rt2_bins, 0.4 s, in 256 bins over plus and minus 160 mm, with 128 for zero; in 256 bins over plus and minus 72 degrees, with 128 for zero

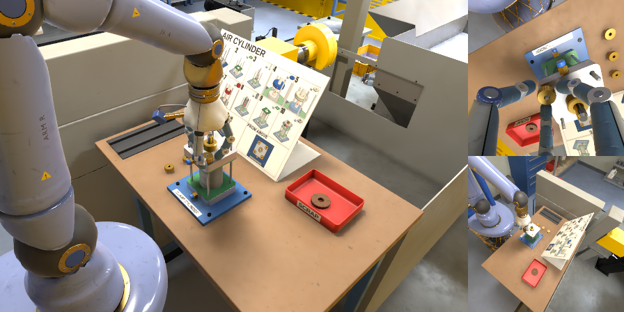R 392 30 163, 0 0 -100, 87 49 0, 33, tips 0 -25 146, 21 12 146, -21 13 146. Base. Camera 1 -407 646, 57 52 -64, 69 -72 3

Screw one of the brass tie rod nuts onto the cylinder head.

0 128 128 128 128 128 191 193 128 128 128 129 129 129 128 128 128 128 128 128
